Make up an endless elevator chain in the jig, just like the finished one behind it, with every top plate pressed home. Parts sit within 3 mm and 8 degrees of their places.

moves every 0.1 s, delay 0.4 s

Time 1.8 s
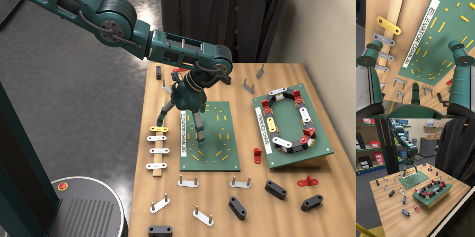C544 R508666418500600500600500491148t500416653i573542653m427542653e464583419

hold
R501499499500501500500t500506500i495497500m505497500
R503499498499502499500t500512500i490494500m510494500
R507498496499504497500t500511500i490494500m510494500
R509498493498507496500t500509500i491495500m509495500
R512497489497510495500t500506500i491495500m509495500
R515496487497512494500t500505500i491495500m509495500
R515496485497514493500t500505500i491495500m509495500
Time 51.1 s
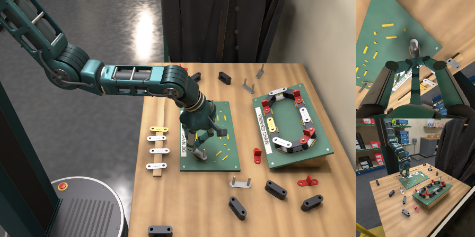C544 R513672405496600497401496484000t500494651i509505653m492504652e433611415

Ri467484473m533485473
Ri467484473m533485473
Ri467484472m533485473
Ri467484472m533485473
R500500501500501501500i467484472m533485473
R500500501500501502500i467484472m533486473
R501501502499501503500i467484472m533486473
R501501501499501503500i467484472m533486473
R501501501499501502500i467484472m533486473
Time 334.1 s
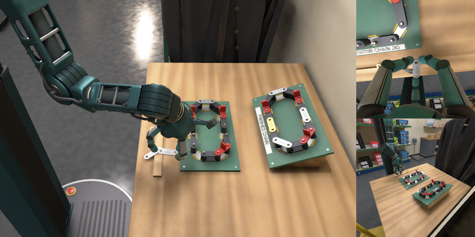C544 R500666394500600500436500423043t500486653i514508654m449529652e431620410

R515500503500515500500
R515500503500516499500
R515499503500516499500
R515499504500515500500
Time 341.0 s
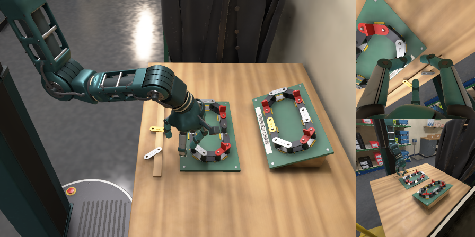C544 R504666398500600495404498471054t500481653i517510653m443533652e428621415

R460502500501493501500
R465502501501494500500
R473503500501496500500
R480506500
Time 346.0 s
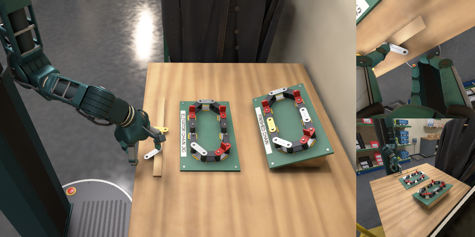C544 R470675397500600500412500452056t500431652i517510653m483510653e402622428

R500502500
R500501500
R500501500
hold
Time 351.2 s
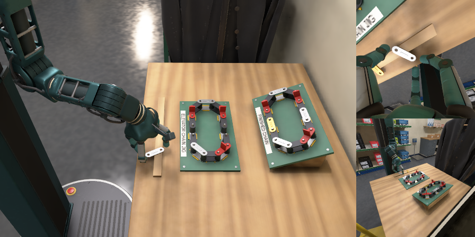C544 R477676401500600500412500453056t500431652i517510653m483510653e404622425

R500500500
hold
hold
hold
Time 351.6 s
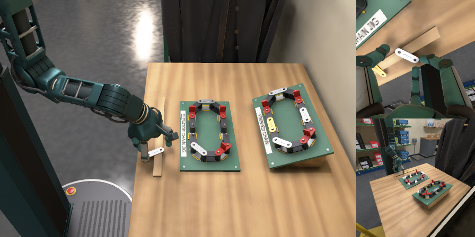C544 R478677402499600501411500453056t500431652i517510653m483510653e405622424

hold
R500501500500501500500t500499500
R500502500499501499500
R500503500
R500504500
R500504500
R500504500
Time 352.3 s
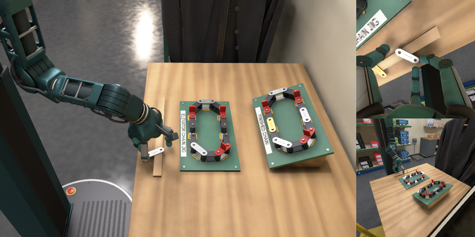C544 R478677401499600501411500454056t500430652i517510653m483510653e405622424

R500503500
R500502500
hold
hold
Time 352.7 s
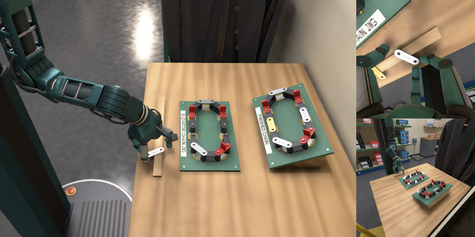C544 R478679401500600500411500454057t500430652i517510653m483510653e404622424

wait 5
Rt500507501i498499500m502499500
hold
Rt500507501
Rt500505500i498499500m502499500
Rt500504500
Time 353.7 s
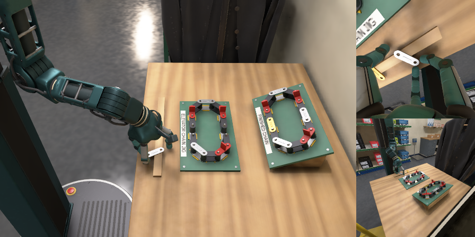C544 R478679401500600500411500454057t500430652i517510653m483510653e404622424

Ri498499500m502499500
Rt500503499i498499500m502499500
Ri498499500m502499500
Rt500503500i498499500m502499500
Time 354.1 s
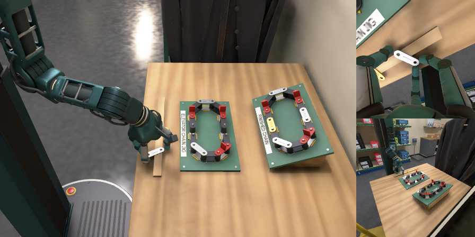C544 R478679401500600500411500454049t500437653i515509653m484509653e404622424

Rt500505500
Rt500507500i497498499m503498499
Rt500507500
Rt500507500i496498498m504498498
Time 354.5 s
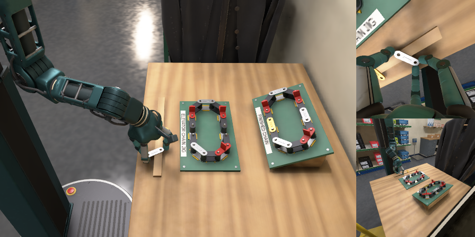C544 R478679401500600500411500454045t500441653i514508653m486508653e404622424

R500499500
hold
R500498500
R500496500
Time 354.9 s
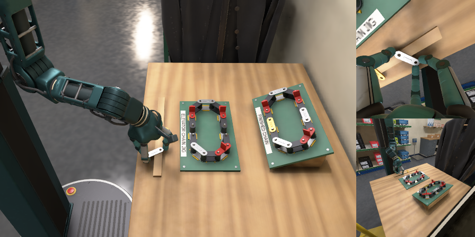C544 R478679401500600500411500454043t500443653i514508653m486508653e404622424

R500495500
R500495500
R501494500
R501493500
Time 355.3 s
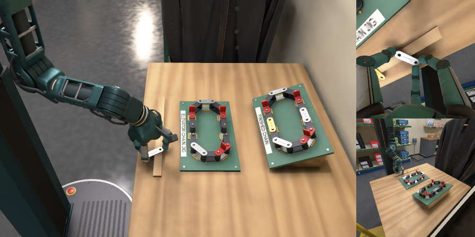C544 R478679401500600500411500454043t500444653i514508653m486508653e404622424

hold
hold
hold
hold
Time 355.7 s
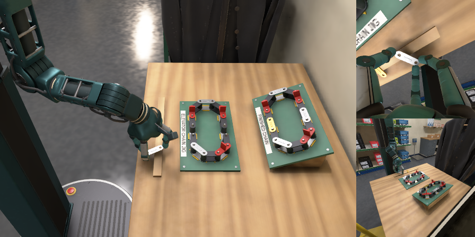C544 R478676401500600500411500454043t500444653i514508653m486508653e404622424

hold
Rt500497500
Rt500496500
Rt500495499
Rm504498498
Rt500501500i498499499
Rt500503501m500500501
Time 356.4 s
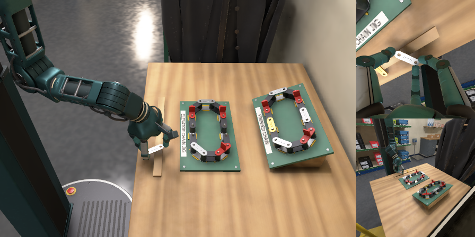C544 R478676401500600500411500454044t500441653i514508653m486508653e404622424

Rt500504501m498501501
hold
hold
hold
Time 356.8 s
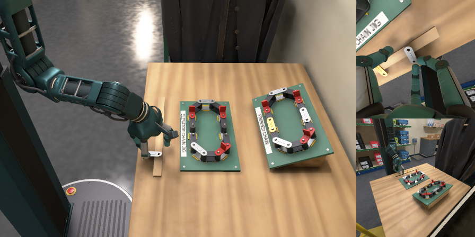C544 R478676401500600500411500454040t500439652i511506652m490506651e404622424

R500496500e500497500
R500489500e500489500
R500482500e500482500
R500480500e500479500
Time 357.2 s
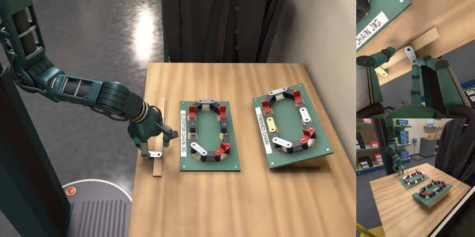C544 R478676401500600500411500454040t500442653i511506652m488507652e404622424

R500483500e500482500
R500491500
hold
hold
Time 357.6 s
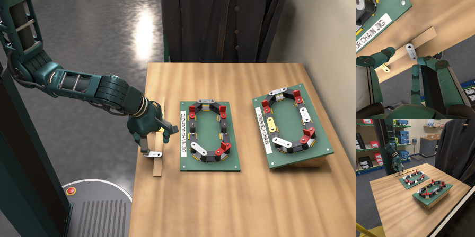C544 R478670401500600500411500454040t500442653i511506652m488507652e404618424

hold
Rt500505500i502501500m501499500
Rt500507500
Rt500502501i503502501
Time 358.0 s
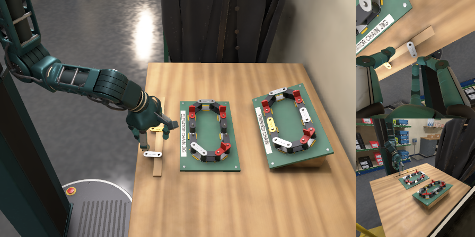C544 R478667401500600500411500454040t500442653i511506652m488507652e404613424

Rt500502501i504502502
Rt500502501i504502502
Rt500502501i504502502
Rt500502501i504502501
Rt500502501i504502501
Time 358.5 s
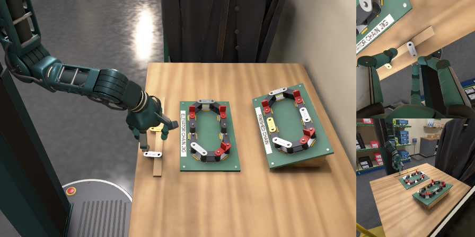C544 R478667401500600500411500454037t500447653i513507652m489506652e404614424

Rt500502501i504502501
Rt500502501i504502501
Rt500503501i504502501
Rt500504500i504502501
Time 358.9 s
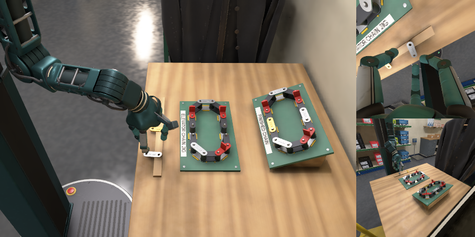C544 R478667401500600500411500454039t500449655i517510654m489506652e404614424

Rt500504500i504502501 B499500500
Rt500504500i504503501 B491500500
Rt500504500i504503501 B477500500
Rt500504500i504503501 B467500500
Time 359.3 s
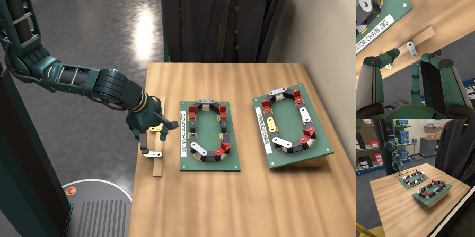C544 R478667401500600500411500454041t500452656i522512655m489506652e404614424

Rt500504500i504503501 B467500500
R495498500t500503500i504503501 B478500500
Rt500503500i504503501
Rt500503500i504503500
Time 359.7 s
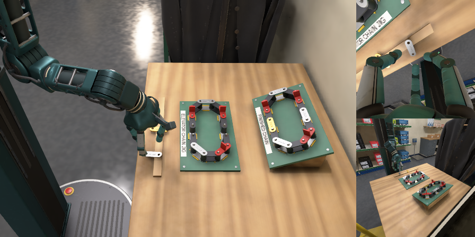C544 R477667401500600500411500454041t500456656i526515656m489506652e400614424

Rt500503500i504503500
Rt500503500i504503500
Rt500503500i504503500
Rt500503500i505503500
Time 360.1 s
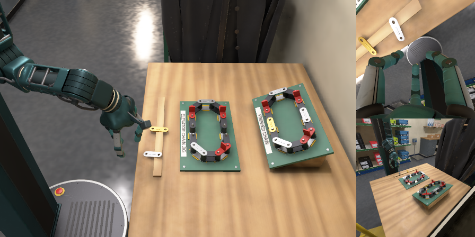C544 R462666401501600500411501454042t500461656i531518658m489506652e390613424

Rt500504500i505503500
Rt500504500i505503500
Rt500504500i505503500
Rt500504500i505503500
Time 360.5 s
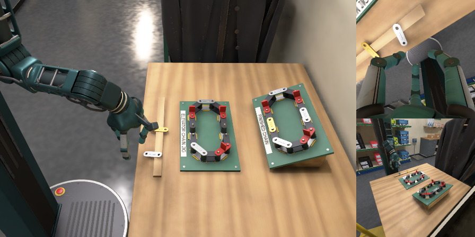C544 R465667401500600500411500454043t500465656i536521658m489506652e391614424

R500500500500498500500t500509499i509505500
R499499500500496500500t500509498i509505499
R500500501500492500500t500510498i509505499
R503502501500488500500t500509498i509505499
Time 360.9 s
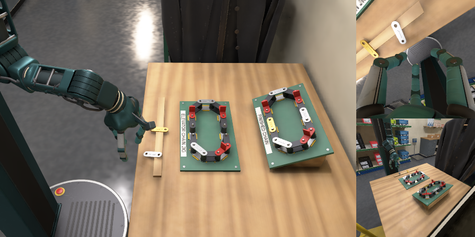C544 R465667401500600500411500454044t500470656i542524658m489506652e391613424

R505504502500486500500t500508498i509505498
R506504502500484500500t500505499i509505498
R506503502500482500500i509505498
R505503501500481500500i509505497
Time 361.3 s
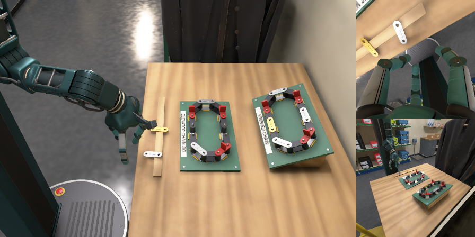C544 R465667401500600500414500449045t500480654i551530657m489506652e392614423

R505504502501481500500i508504497
R505504502501481500500i505503498
R506504502500480501500
R506505502500480501500
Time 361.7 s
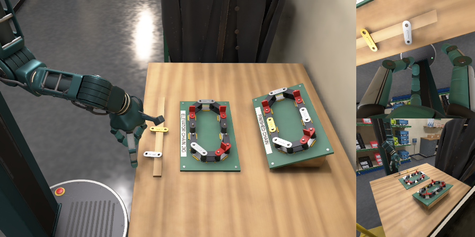C544 R467668402500600500429500430048t500488652i562536655m489506652e396614421

R505505502500481500500
R504505502500481500500
R505505502500481500500
R505505502500480500500
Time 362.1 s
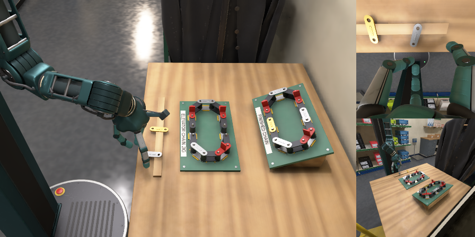C544 R469670402500600500452500412053t500488652i569540653m489506652e402614417

R505505502500481500500
R505506502501482500500
R505506502501483501500
R504505501500485500500
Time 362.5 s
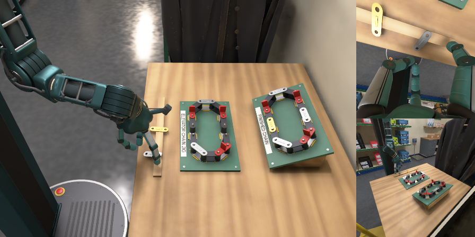C544 R472672403500600500479500402053t500488652i569540653m489506652e408613415

R503504501500487500500
R502503501500489500500
R502502501500493500500
R501501500500497500500
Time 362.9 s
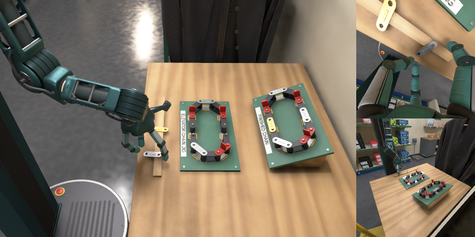C544 R473675404500600500504500400053t500488652i569540653m489506652e415612412

R500500500
hold
hold
hold
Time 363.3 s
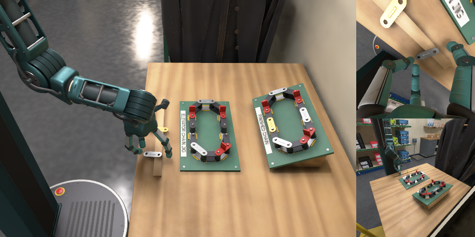C544 R475676405500600500523500403053t500488652i569540653m489506652e418611412

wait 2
R499501500
R498502500499500501500
R498503499
R499504500
R500505500
R500506500
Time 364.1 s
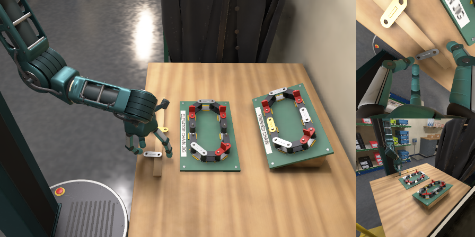C544 R475676405500600500523500403053t500488652i569540653m489506652e418611412

R501505500
R500504500
R500503500
hold
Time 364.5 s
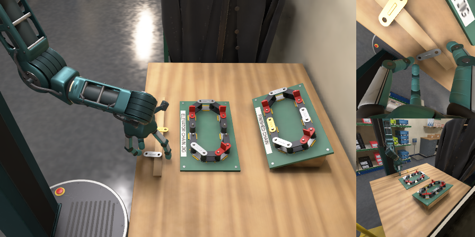C544 R474678405499600500523500403053t500488652i569540653m489506652e418611412

hold
hold
hold
hold
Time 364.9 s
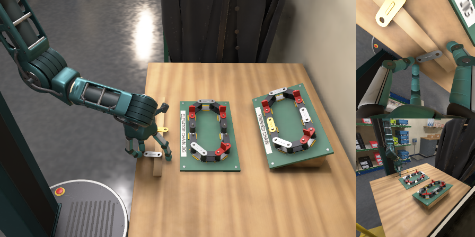C544 R474680404499600500523500403053t500488652i569540653m489506652e418611412

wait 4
R500501500
R501501499
R502501499
R503502499t500499500
R503502499
R503501499t500498501
R504501499m501500501
R504502499t500498502
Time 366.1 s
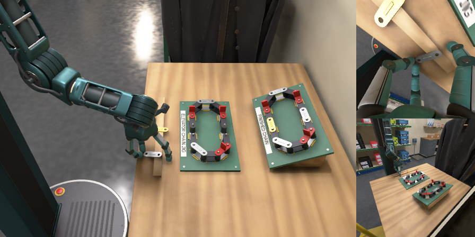C544 R475680404499600500523500403053t500488652i569540653m489506652e419611411

R504502500
R504502499
R505503499t500499501m499500500
R505503499
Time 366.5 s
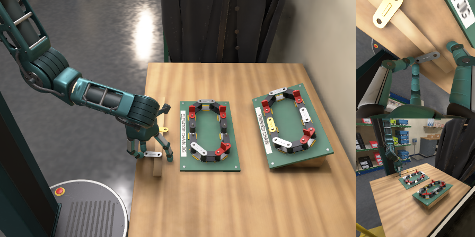C544 R475680404499600500523500403053t500488652i569540653m490506652e420611411

R504503499t500499500
R504503498
R505503498t500499500
Rt500499500m499500500
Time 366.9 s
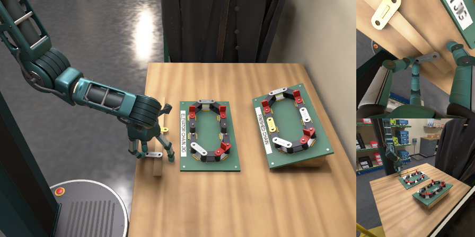C544 R477680404499600500523500403053t500488653i569540653m490506653e421610410

R504502500
hold
Rm499501500
hold
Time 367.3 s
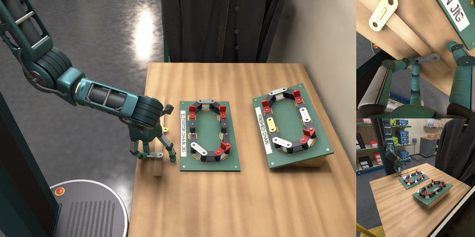C544 R478680403499600500523500403053t500488652i569540653m490506652e422610410

hold
Rt500500501m500500501
Rm501499501
R501502499m502499501
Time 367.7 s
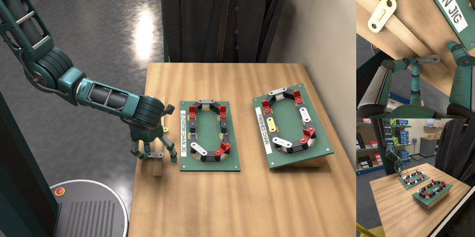C544 R478680403499600500523500403053t500488652i569540653m489506652e423610410

Rt500500501
hold
R501503500t500501500m500500499
Rm499501500
R501502500t500500499m497502500
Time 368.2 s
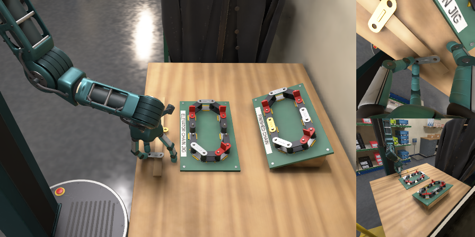C544 R478680403499600500523500403053t500488653i569540653m490506653e423610410

Rm498501500
R500500499t500499499
R500499500t500498500
hold
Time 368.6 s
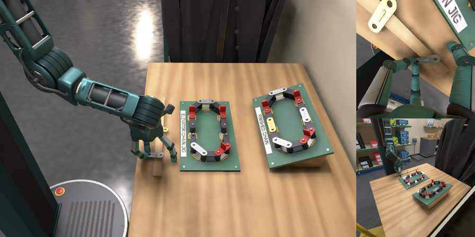C544 R478680403499600500523500403052t500488653i569540653m490506653e423610410

R500498501t500500501m501500500
R500500500
Rt500501500
hold
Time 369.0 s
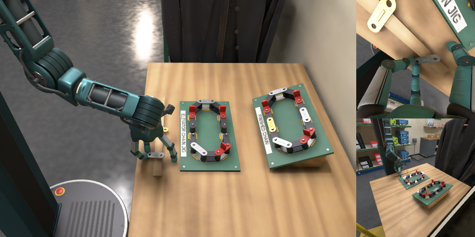C544 R478680403499600500523500403054t500488652i569540653m489507652e423610410

hold
hold
Rt500496499i498499500m497502500
hold
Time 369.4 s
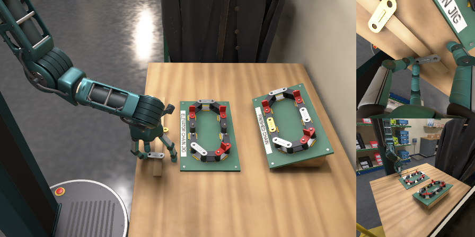C544 R478680403499600500523500403054t500487653i569540653m489506652e423610410

Rt500495500i498499500
Rt500496501i498499500m497502500
Rt500497501i498499500m496502500
Ri497499500
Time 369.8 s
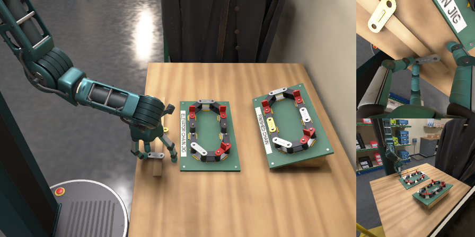C544 R478680403499600500523500403054t500487652i569540653m489506652e423610410

Ri497499500
Ri497499500
Ri497499500
Ri497499500
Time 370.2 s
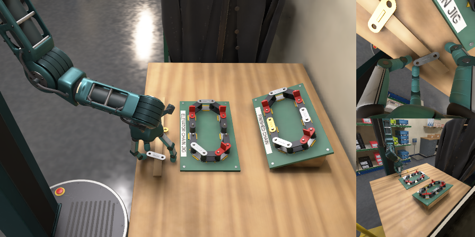C544 R478680403499600500523500403059t500481652i566538653m485509652e423610410

Ri497499500
Ri497499500
hold
R500499500500501500500
R500499500500502500500i499499500
R501499499500503499500
R501499499500503499500
R501499499500503499500
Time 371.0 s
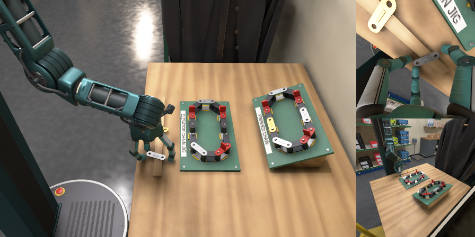C544 R478680403499600500523500403055t500481653i560534653m483510652e423610410

hold
R501500500500501500500
hold
hold
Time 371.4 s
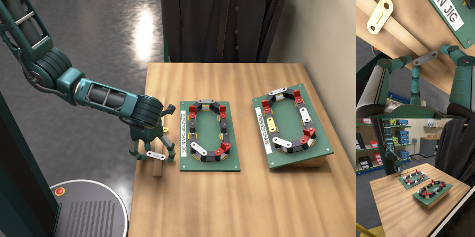C544 R479680403500600500519500402055t500481653i559534653m483510652e422610410

hold
hold
hold
hold
Rt500502500i496497500m502499500
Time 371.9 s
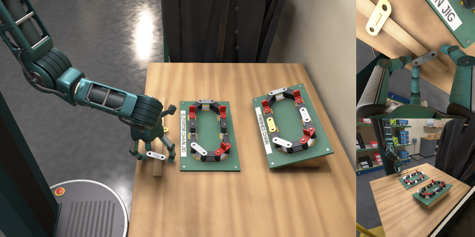C544 R479680403500600500518500402055t500481653i559534653m483510652e422610410

hold
Rt500502500i496497500
Rt500503500i496498500m502499500
Ri496498500
Rt500503500m502499500
Ri497498500m502499500
Ri497498500
Rt500503499i496498500m502499500
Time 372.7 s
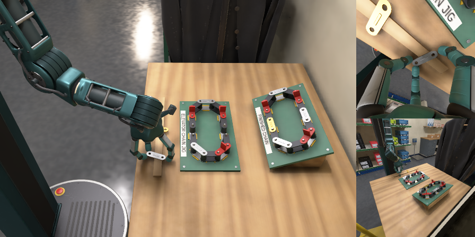C544 R479680403500600500518500402047t500484653i553531653m485509653e422610410

Ri496497500
Rt500504498
Rm503498499
hold
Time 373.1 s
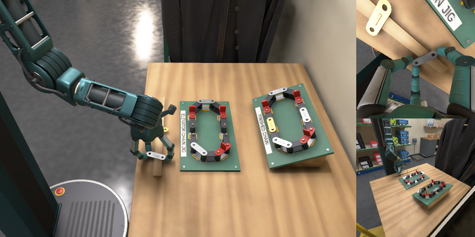C544 R479680403500600500518500402044t500485653i552530652m486508653e422610410

R500499499m504498498
hold
R500498499
R500497500
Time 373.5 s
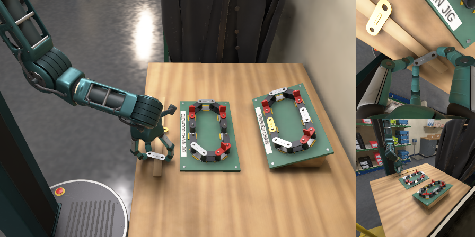C544 R479680403500600500518500402043t500486652i551530652m486508654e422610410

R500496500
R500495500
R500494500
R500494500
